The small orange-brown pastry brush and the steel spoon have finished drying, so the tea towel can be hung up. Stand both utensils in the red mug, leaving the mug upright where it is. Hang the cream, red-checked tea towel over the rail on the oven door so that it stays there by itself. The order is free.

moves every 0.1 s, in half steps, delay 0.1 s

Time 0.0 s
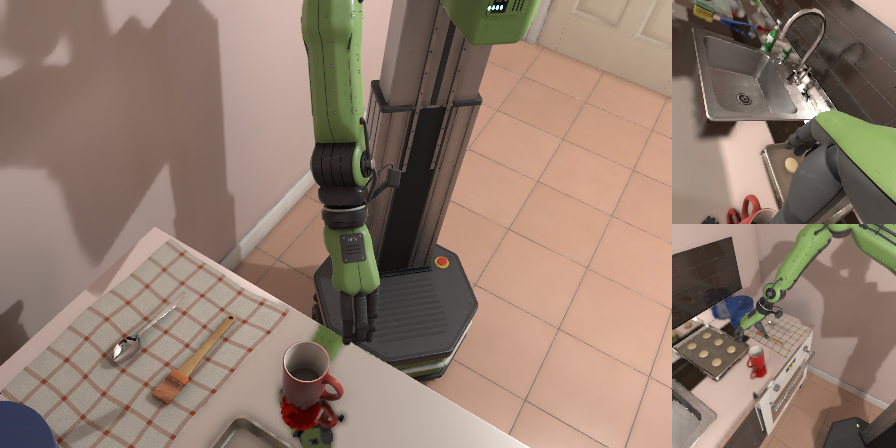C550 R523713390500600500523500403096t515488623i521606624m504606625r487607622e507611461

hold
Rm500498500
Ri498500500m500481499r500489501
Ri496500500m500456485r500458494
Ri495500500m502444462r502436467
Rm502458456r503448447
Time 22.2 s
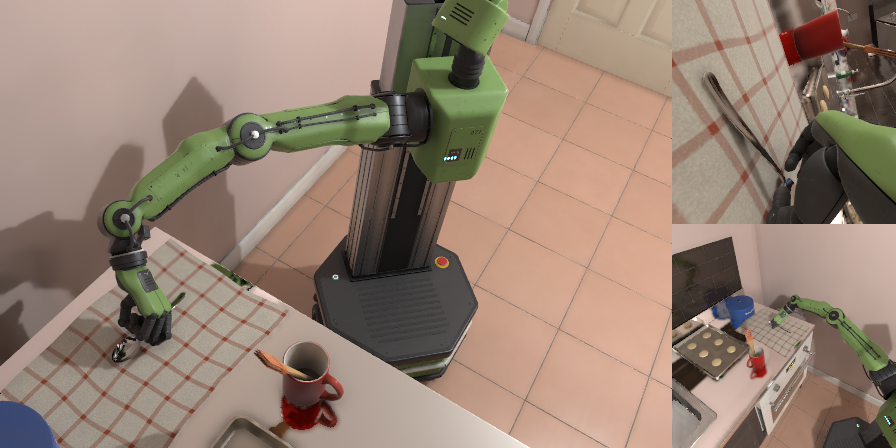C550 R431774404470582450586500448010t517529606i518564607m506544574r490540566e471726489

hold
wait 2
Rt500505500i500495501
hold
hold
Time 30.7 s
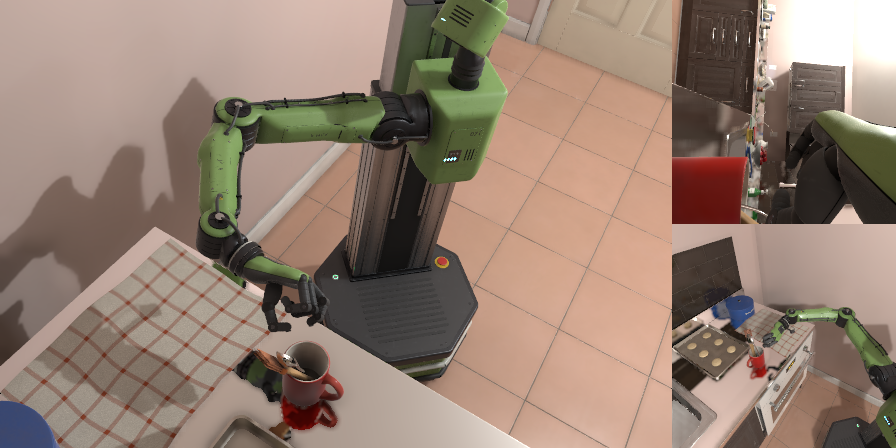C550 R503742395529542414593465515014t517526607i517568608m506543574r490540566e465729502

R499498516502490499500
hold
hold
R500500500
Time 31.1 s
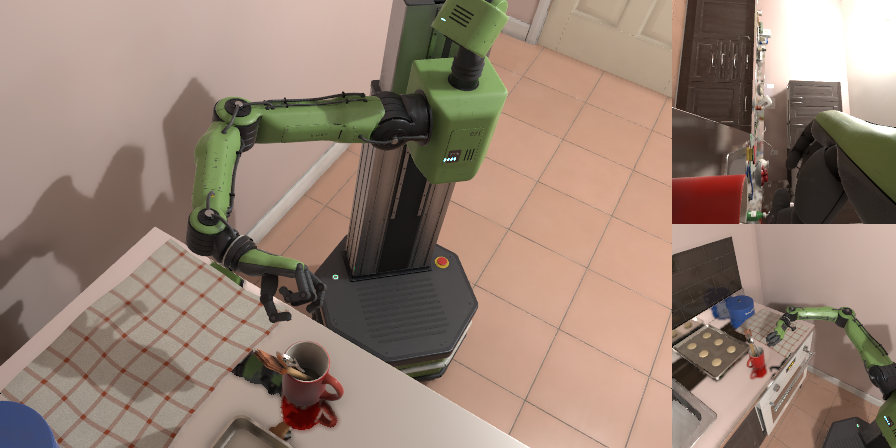C550 R503741399537543418591464522014t517526607i517568608m506543574r490540566e465729502

hold
Rt501497504i499504506m500500505r500500501
Rt501488513i500515515m499503520r500498513
Rt500474517i500529516m498524542r498511539
Rt499468512i502532509m498555545r497547553
Rt499474504i505521502m499553530r497565541
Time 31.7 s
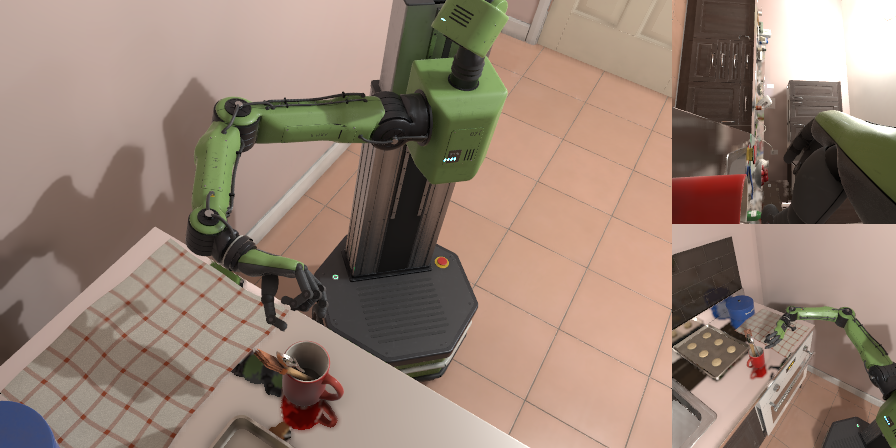C550 R503742399537543418591464522048t518509622i516591624m505553607r489541593e465729502

Rt498487499m500540509r499549517
Rt498494499i503502500m500518500r501525501
Rr501511498
hold
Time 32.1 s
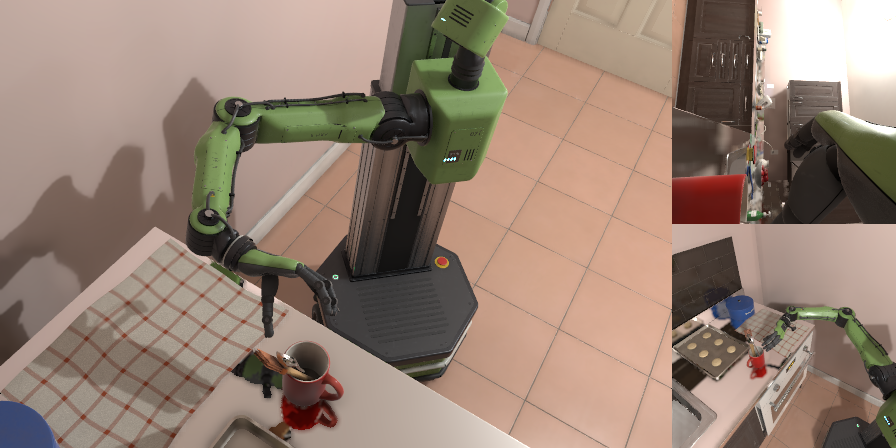C550 R503742399537543418591464522096t515489623i521605624m504605626r488601623e465729502

R500494500e500490500
R500486500e500480500
R502478501e500474500
R502470501e500468500
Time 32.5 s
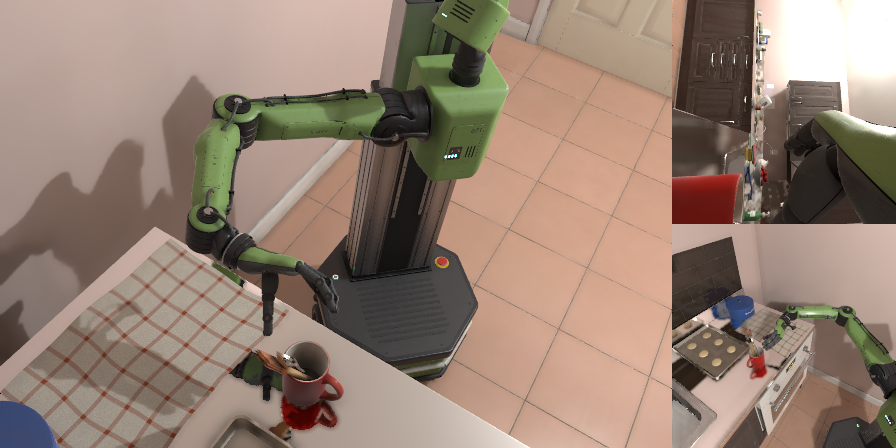C550 R503739399537543418591464522096t515488623i521604625m504606625r488607622e465726502

R500458500e500458500
R500450500e500450500
R501444502e502448501
R502444501e502448501
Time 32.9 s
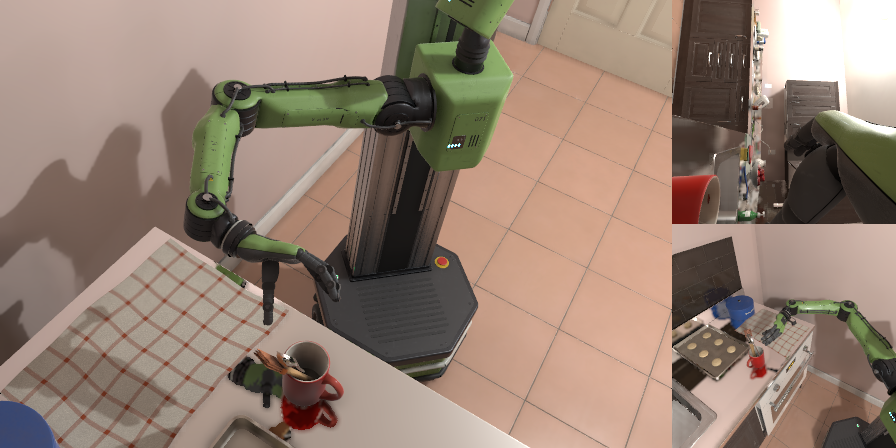C550 R503730399537543418591464522096t515488623i521604625m504606625r488607622e465718502

R500452500e500452500
R500454500e500454500
R500454500e500454500
R500454500e500454500
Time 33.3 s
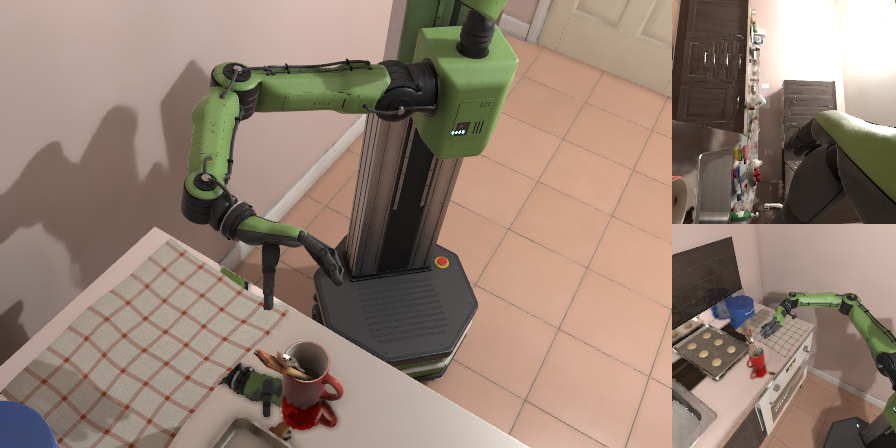C550 R503719399537543418591464522096t515488623i521604625m504606625r488607622e465708503

R500454500e500454500
R502456501e500454500
R502456501e500454500
R500452500e500454500
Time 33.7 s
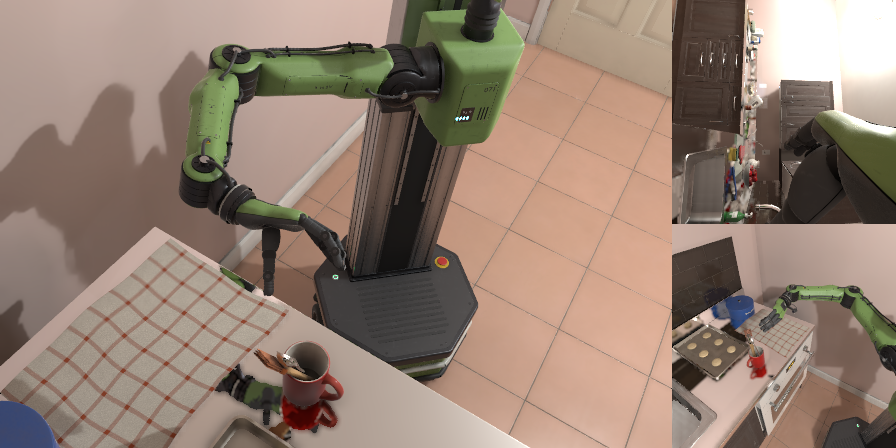C550 R503709399537543418591464522096t515488623i521604625m504606625r488607622e465698503

R500452500e500454500
R500454500e500454500
R502454501e500454500
R500456500e500456500
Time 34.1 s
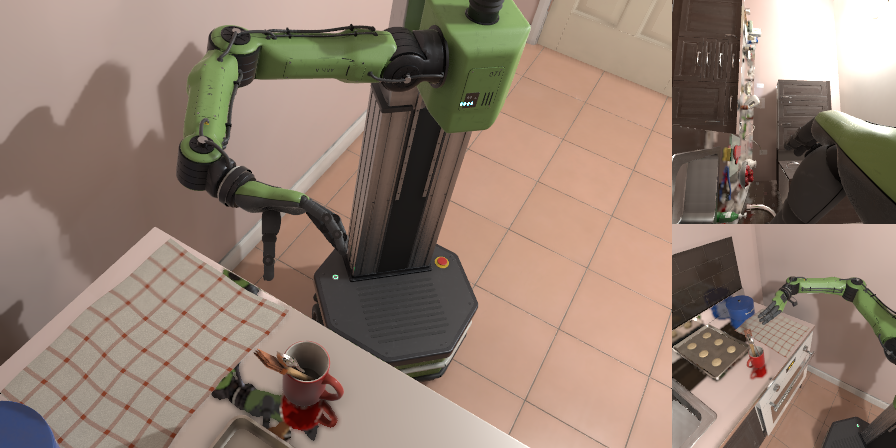C550 R503699399537543418591464522096t515488623i521604625m504606625r488607622e465688503

R500458500e500456500
R500456500e500456500
R502454501e500454500
R502454501e500454500
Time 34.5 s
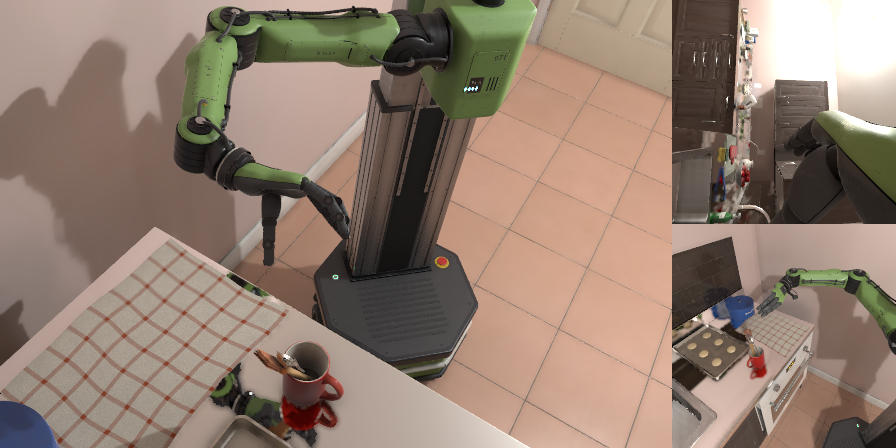C550 R503689399537543418591464522096t515488623i521604625m504606625r488607622e465678502

R502458501e500456500
R500466500e500460500
R500476500e500470500
R500486500e500482500
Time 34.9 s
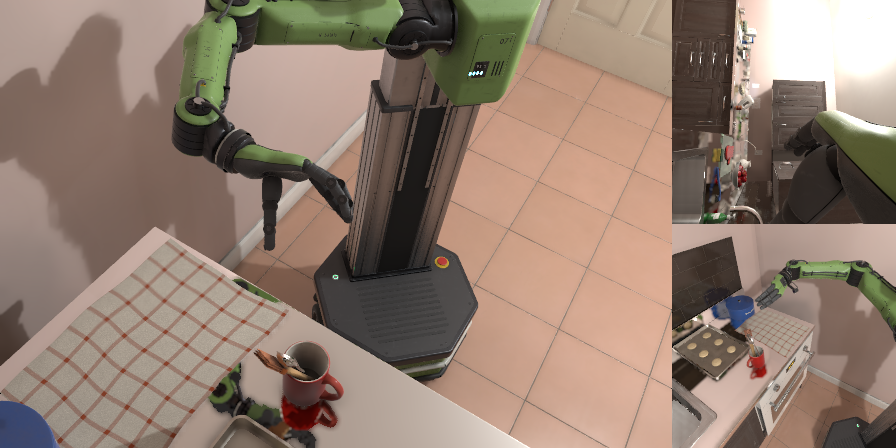C550 R503681399537543418591464522096t515488623i521604625m504606625r488607622e465669502

hold
hold
R494514498506502500500t500501501i500498501m500498500r500498500
R488534499515504500500t500510502i500490501m500490500r500490500
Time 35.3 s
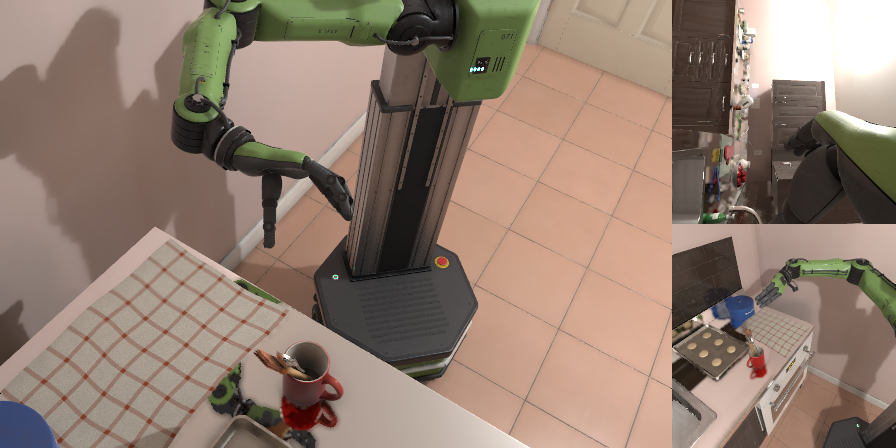C550 R503681399537544418591464522096t515488623i521604625m504606625r488607622e465667502

R480556498522506502500t500512502i500488501m500488500r500488500
R473574501529508502500t500514501i500489500m500489500r500489500
R468584503533508501500i500491499m500488500r500489500
R466588509533510501500i500492500m500490500r500490500
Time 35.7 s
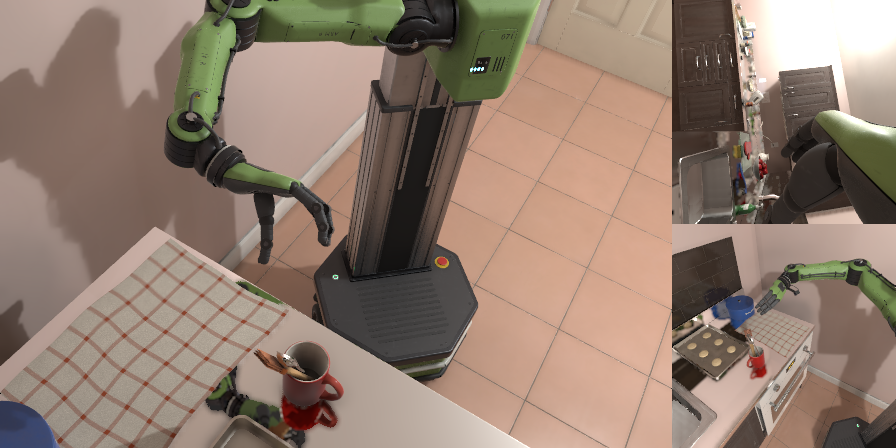C550 R499692399534556424592462512080t515498625i521592626m504595625r488595622e466667501

R466586511534510504500i500496500m500495500r500496500
R465586515536510504500t500501498i500498500m500497500r499497500
R463584521534512504500t500497500i500499500e506504485
R462582524534512504500t500505500i500495499m500496499r500498500
